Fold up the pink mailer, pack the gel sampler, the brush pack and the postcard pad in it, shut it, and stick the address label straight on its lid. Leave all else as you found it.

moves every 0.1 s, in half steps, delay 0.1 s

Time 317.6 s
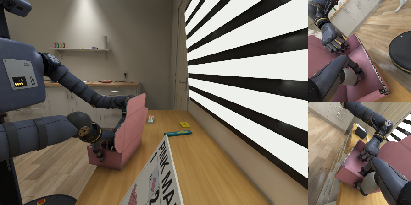C513 R453580379504599515528484595003t516524624i521542623m505543623r488552619l473559609e399529286 L461587413500600500525500597000t515456623i521450625m507453624r487449621l472447609e408549482

R502502498502496500500 L500442500
R502502496502496500500t504536485m501489492 L500440500500498500500
R504502496502496500500 L500444498500494500500
R508502495500496500500 L497444492500486500500
R508500497500496500500 L493444486500478500500
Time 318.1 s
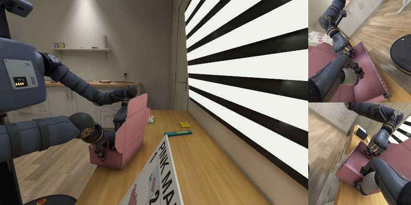C513 R454580378504599516525484596003t517525623i521544623m505543623r488552619l473559609e399529286 L461572412500600500522500598000t515456623i521450625m507453624r487449621l472447609e411545483

R510500499502494500500 L487450483500474500500
R512500499502494500500 L482458477500470500500
R512500499500494500500 L484474477500470500500
R512500499t503535486i497480488m501488491 L484490477500470500500
R514500501500496500500 L484500479500468502500
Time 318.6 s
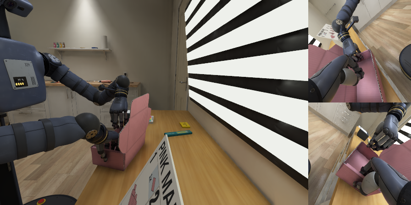C513 R457580377503599516520484597003t517525623i521544623m505543623r488552619l473559609e401529287 L457562407501600500496500600000t515456623i521450625m507453624r487449621l472447609e411545484

R514500501500494500500 L484500479500468500500
R514500499500494500500e511496507 L484500479500468500500
R514500497500494498500 L484500479500468500500
R512500499502494498500 L484500479500468500500
R510500499502494500500 L484502479500468500500
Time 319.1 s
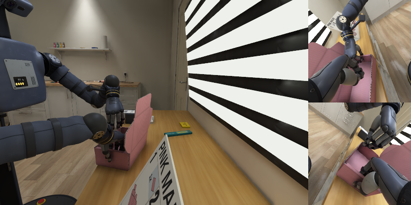C513 R461580377502599516514484598003t517525623i521544623m505543622r488552619l473559609e404529290 L452562401500600500464500593000t515456623i521450625m507453624r487449621l472447609e407550482

R510500499500496500500t502535486m501487490 L486502479500468500500
R512500499500496500500 L486502479500468500500
R510500499500494500500 L484502479500470500500
R510500499500494500500 L484502479500470500500
R510500499500494500500 L487502481502470500500
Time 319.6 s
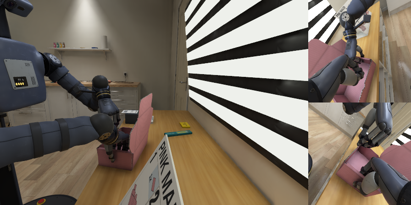C513 R464580377501599516510484598003t517525623i521544623m505543622r488552619l473559609e406530292 L449562396500600500440500580000t515456623i521450625m507453624r487449621l472447609e405553478

R510500499 L487502481502472500500
R510500499500496498500 L487502483500472500500
R510500499500494498500 L487502483500472500500e503504480
R510500499 L489502483500474500500e513492489
R510500499502496500500 L489502483500476500500e520486493
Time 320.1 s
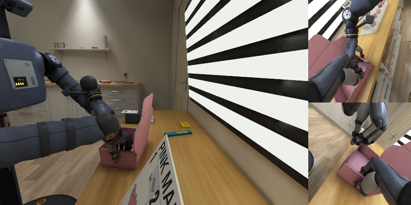C513 R467580377501599516505484599003t517525623i521544623m505543622r488552619l473559609e408530294 L445562390499600500420500560000t515456623i521450625m507453624r487449621l472447609e405555471

R508500499500496500500 L489504485500476500500e520484493
R506500500500496500500t501534486i497479487m502486489 L489504487500478500500e520484493
R506500502500496500500 L491502489500480500500e517486489
R506500502 L491502489500484500500
L495502492500490500500e505496490
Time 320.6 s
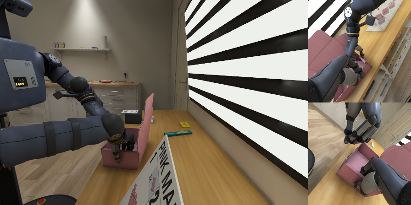C513 R468580377500599516502484599003t517525623i521544623m504542622r488552619l473559609e409530296 L442563387500600500410500544000t515456623i521450625m507453624r487449621l472447609e409552469

hold
hold
R500500500
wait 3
R498498500 L500502500
hold
R498498500
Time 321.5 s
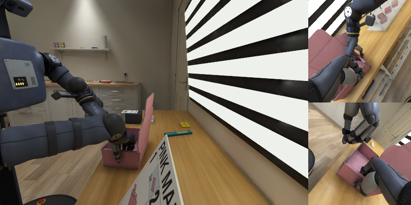C513 R469580377500599516502484599003t517525623i521544623m504542622r488552619l473559609e410530296 L442564386500600500409500541000t515456623i521450625m507453624r487449621l472447609e410552468

hold
hold
Lt506466480i498517491m498505497
Lt516465482i500492502m497496502r499495502l500499500
Rt500534487i497478487 Lt528460476i504454501m498466509r497471506l495489502
Lt537458470i506426484m499422498r495438499l486468499
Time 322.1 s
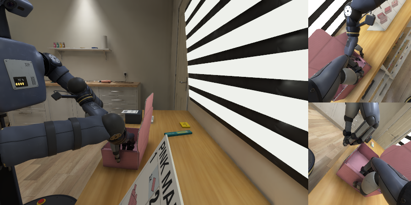C513 R468580377500599516502484599003t517525623i521544623m504542622r488552619l473559609e410530296 L442564386500600500409500541000t519446621i522439628m505449625r487446623l472447609e410552468

Lt531464465i504430472m500406478r496421480l488447488
Lt512474468i501454474m500434474r498437471l493445477
Lt506484477m500467477r500469480l499465481
L502496500500500500500t499492490i499496496m500490492r501491492l499489492
Lt499502503i501504503m500510504r501504503l498498498
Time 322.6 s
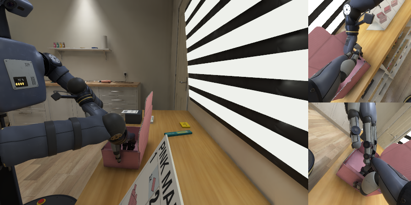C513 R469579376500599517502483599003t516524624i520543623m504542622r488552619l473559609e410530296 L441564387499600500409499541021t557397574i526361602m504363617r482359602l459383591e409552468

R494502502500498498500 Lt496511513i502513511m500564506r503547520l501519511
Lt488518517i503519514m501594472r506592499l512560508
R500500500 L500500500t479520514i502523515m501579444r507594456l519578476
Lt481514508m501536446r505555439l516558456
Lt489509506i500511506l509521459
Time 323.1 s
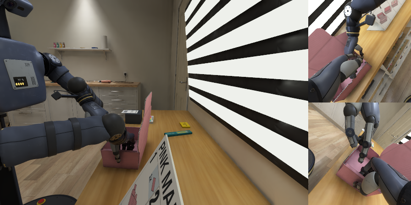C513 R468580377500599516502484599003t516524624i520543623m504542622r488552619l473559609e410530296 L442564386499600500409499541000t540416593i529383618m505460582r489460587l472456587e410552468

Lt496502500m500500493l503501482
Lt499502500m500499495r500500496l501500494
Rt500530490i497480488m502488491r500500501 L498504500t500502499i500501500l500499495
R500500500t499527492i497481489 L498510498t500502500
Rt499525493i497482490m502489492 L500516498m500500499l500500498
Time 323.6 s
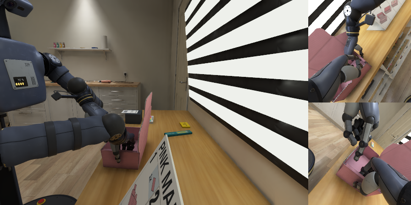C513 R468580377500599516501484599003t516524624i520543623m504542622r488552620l473559609e410530296 L442564386499600500409499541000t533421594i529390622m505460565r490463559l478463555e410552468

R498502500t499524493i498484490r500499500 L500518498
Rt499524493i498485491m501490493 L500518500
R500504500m501491494 L500518500
L500514500l500499500
Rm501491494
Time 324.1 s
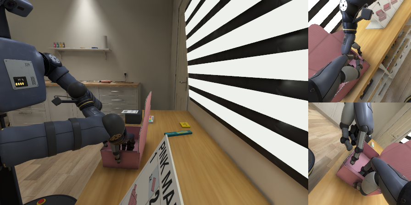C513 R468580377500599516501484599003t516523624i520542623m505542622r488551620l473559609e410530296 L442569386499600500409499541000t533422594i529390622m505460564r490463559l478463554e408554469

hold
Rt499523494i498485492m501492494
hold
L500502500
L498508502
L496514504
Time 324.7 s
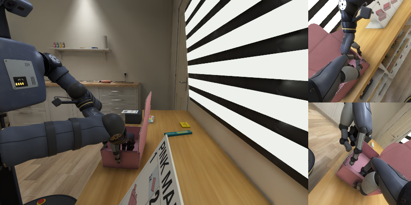C513 R468580377500599516501484599004t516523624i520542623m505542622r488551620l473559609e410530296 L442569386499600500409499541000t533422594i529390622m505460564r490463559l478462554e407554469

L496514506
L496516506
L498518506
L498522504i498503501
L500522502i499502501
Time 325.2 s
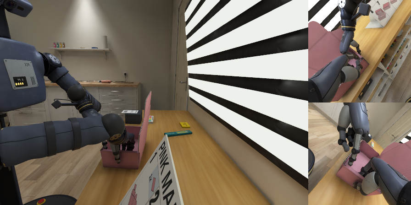C513 R468580377501599516502484599004t516523624i520542622m505541622r488551620l473559609e410530296 L441572387500600499409501541000t533422594i530389621m505460564r490463559l478462554e405555471

L498514504
L498512504
L498514502
L500514502
L498514502
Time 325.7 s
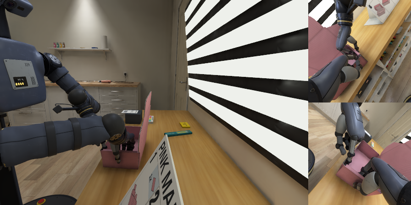C513 R468580377500599516502484599004t516523624i520542623m505541622r488551620l473559609e410530296 L440577388499600500409499541000t533422594i529390621m505460564r490463559l478462554e403557473

L498516502i500501500
L498516502
L498516502
L496516500i500503501
L496518500
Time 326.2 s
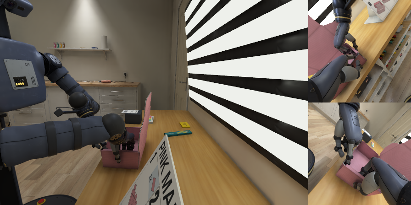C513 R468580377500599516502484599004t516523624i520542623m505542622r488551620l473559609e410530296 L440581389500600500409500541000t533422594i528388620m505460564r490463559l478462554e401558474

L496518500i501504502
L496520502
L494522502
L494524500i501506502
L494528500i501507503
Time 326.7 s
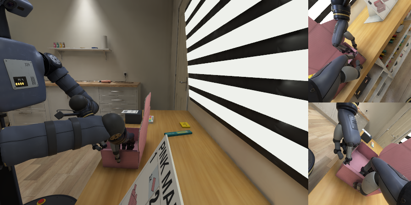C513 R468580377500599516501484599004t516523624i520542623m505542622r488551620l473559609e410530296 L441583389501600499409501541000t533422594i529386619m505460564r490463559l478462554e400558475

L494528500
L492530503i501506503
L490534503
L490538503i501508504
L492538503i501512505
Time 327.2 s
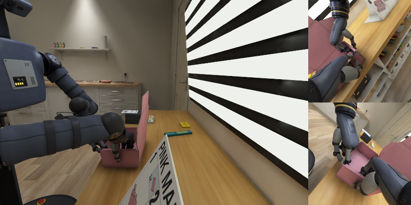C513 R468579377501599516501484599004t516523624i520542623m505542622r488551620l473559609e410530296 L441585389502600497408503540000t533422594i529384618m505460564r490463558l478462554e398559475

Li501514506r499499500
Li501516506
Li501516506
Li500516506m500499501r500499501
Li500515506
L492530505i500516506r500499502
Rt500522494 L492518505i501514506m500499501
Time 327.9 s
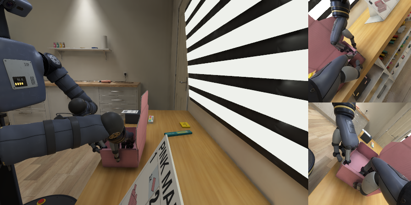C513 R468579377501599516501484599004t516523624i520542623m505542622r488551620l473559609e410530296 L441585389503600497408504539000t533422594i529386619m505460563r490462558l478462554e398560476

L494506504
L496492504i501516506
L494480502i500517506
L494468500m500499502
L496460498i500512503
